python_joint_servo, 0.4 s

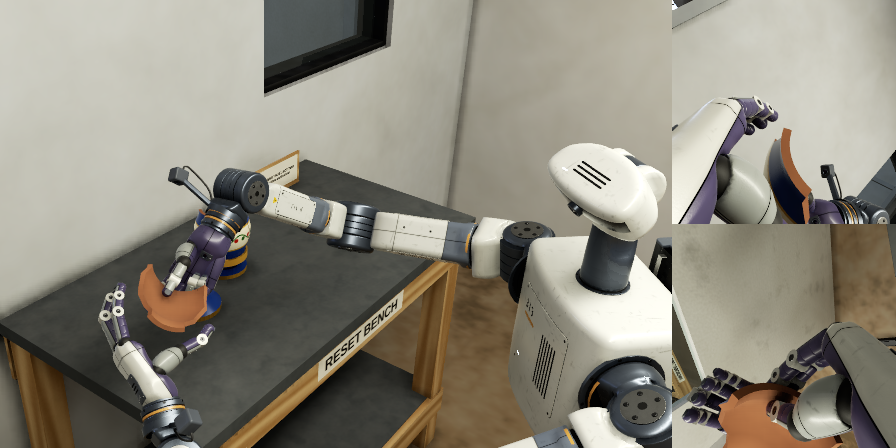R joints 81 34 -50 80 -94 68 -42, 708 -92 1198, 36 93 -2, 39 -17 -91, 2, tips 14 37 124, 24 52 125, 6 55 125, -10 43 56, -22 42 51. L joints 63 -2 -12 43 131 -60 -8, 706 -26 1218, -38 -84 38, -89 21 -41, 96, tips 16 22 117, 21 -115 118, 4 -117 119, -13 -117 116, -28 -114 95. Torso joints 655. Base. Camera 631 906 1879, -16 -86 -49, -99 15 4
right.servo_j([1.414, 0.598, -0.871, 1.391, -1.647, 1.183, -0.739])
right.gripper.move(0.002)
right.move_thumb(0.014, 0.037, 0.124)
right.move_index(0.024, 0.052, 0.125)
right.move_middle(0.006, 0.055, 0.125)
right.move_ring(-0.010, 0.043, 0.056)
right.move_little(-0.022, 0.042, 0.051)
left.servo_j([1.108, -0.041, -0.218, 0.746, 2.282, -1.040, -0.135])
left.gripper.move(0.096)
left.move_thumb(0.016, 0.022, 0.117)
left.move_index(0.021, -0.115, 0.118)
left.move_middle(0.004, -0.117, 0.119)
left.move_ring(-0.013, -0.117, 0.116)
left.move_little(-0.028, -0.114, 0.095)
torso.move(0.655)
base.move(0.000, 0.000, 0.000)

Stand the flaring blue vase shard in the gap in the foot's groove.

right.servo_j([1.420, 0.602, -0.877, 1.398, -1.655, 1.191, -0.739])
right.gripper.move(0.000)
right.move_thumb(0.017, 0.051, 0.119)
right.move_index(0.022, 0.045, 0.123)
right.move_middle(0.006, 0.049, 0.122)
right.move_ring(-0.010, 0.043, 0.055)
left.servo_j([1.187, 0.009, -0.205, 0.521, 2.348, -1.189, -0.220])
left.move_thumb(0.015, 0.023, 0.117)
left.move_little(-0.029, -0.114, 0.095)
